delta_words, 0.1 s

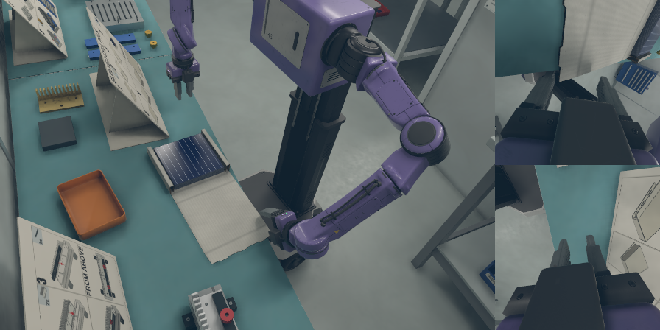R -132 873 1066, 0 100 0, -86 0 -51, 30. L 155 955 615, -36 71 61, -36 -71 61, 70. Base. Camera 1820, 7 75 66, 100 -10 0

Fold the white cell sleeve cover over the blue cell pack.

R right 0 L left 2 up 5 away 2 B500500500
